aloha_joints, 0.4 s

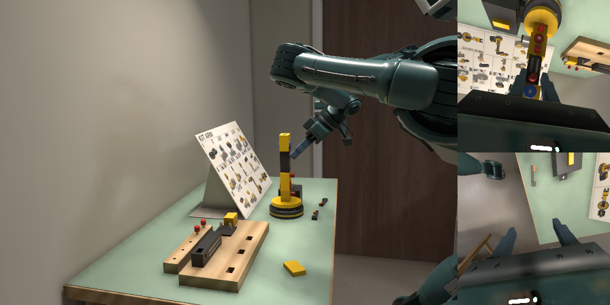R joints 120 56 -119 109 -75 82 -60, 431 -269 981, 0 0 -100, 95 31 0, 74. L joints 103 -2 -107 102 61 -95 124, 459 -39 955, 67 22 -71, -31 95 0, 30. Torso joints 363. Base. Camera 3 922 1164, 58 -79 -18, -81 -58 -5
[1.799, -0.040, -1.874, 1.779, 1.073, -1.651, 2.167, 0.27, 2.103, 0.981, -2.071, 1.904, -1.316, 1.435, -1.048, 0.67, 0.363, 0.000, 0.000, 0.000]

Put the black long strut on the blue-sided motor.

[1.802, -0.057, -1.865, 1.820, 1.087, -1.678, 2.205, 0.27, 2.103, 0.981, -2.071, 1.905, -1.315, 1.435, -1.047, 0.67, 0.363, 0.000, 0.000, 0.000]
